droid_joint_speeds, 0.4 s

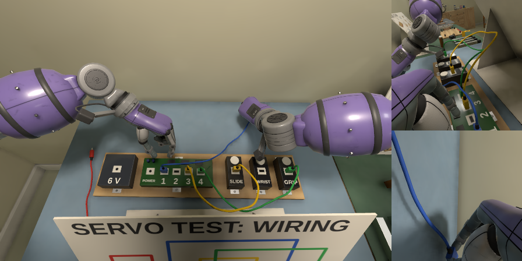R joints 97 50 -121 116 -4 -63 53, 498 -205 849, 47 -50 -72, 73 69 0, 5, tips 15 32 124, 16 61 126, 7 44 66, -10 41 58. L joints 73 52 -71 108 109 -67 -41, 326 90 908, -40 -8 -91, -1 100 -8, 14, tips 15 -26 124, 15 -67 125, 7 -43 74, -10 -40 66. Torso joints 467. Base. Head 0 59. Camera 137 0 1340, 52 0 -86, 0 -100 0

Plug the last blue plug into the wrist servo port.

[0.08, 0.04, 0.01, 0.09, 0.09, -0.02, -0.06, 1.00, 0.000, 0.000, 0.000, -0.002, 0.001, 0.000, 0.000, 0.003, -0.001, 0.000, 0.003, -0.001, 0.00, 0.00, 0.00, 0.00, 0.00, 0.00, 0.00, 0.85, 0.000, 0.000, 0.000, 0.000, 0.000, 0.000, 0.000, 0.000, 0.000, 0.000, 0.000, 0.000, 0.001, 0.000, 0.000, 0.000, 0.00, 0.00]
